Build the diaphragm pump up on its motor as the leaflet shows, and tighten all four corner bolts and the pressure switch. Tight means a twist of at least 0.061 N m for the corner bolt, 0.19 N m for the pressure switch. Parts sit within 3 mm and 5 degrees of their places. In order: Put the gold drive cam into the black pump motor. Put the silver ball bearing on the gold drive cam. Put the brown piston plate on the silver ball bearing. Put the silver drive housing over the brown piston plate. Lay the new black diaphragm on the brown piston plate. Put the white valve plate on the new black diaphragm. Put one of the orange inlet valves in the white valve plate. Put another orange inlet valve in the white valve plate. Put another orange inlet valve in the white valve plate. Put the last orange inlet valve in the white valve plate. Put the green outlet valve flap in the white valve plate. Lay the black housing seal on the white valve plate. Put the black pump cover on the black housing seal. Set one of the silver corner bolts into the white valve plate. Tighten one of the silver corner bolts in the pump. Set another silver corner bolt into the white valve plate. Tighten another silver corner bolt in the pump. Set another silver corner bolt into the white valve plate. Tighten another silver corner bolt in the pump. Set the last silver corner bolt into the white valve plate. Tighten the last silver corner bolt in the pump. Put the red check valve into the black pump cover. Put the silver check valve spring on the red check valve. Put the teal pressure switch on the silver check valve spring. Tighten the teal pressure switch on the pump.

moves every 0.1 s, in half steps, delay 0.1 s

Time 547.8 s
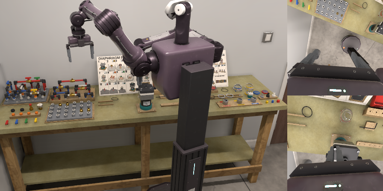C528 R495714694500600500599500515007e565620694 L417636614500600500591500540110e463569553

R502498496498616501500e496500498
R502498496498618501500e497506500
R502498496500618500500e496502498
R502498496500616500500e493492495
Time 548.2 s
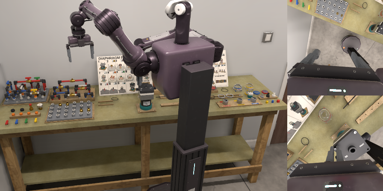C528 R495714694500600500573500431007e565620694 L417636614500600500591500540110e462569553

R502498496500616500514e496502498
R502498496498616501508e497508500
R502498496498602501500
R503498498500522500500
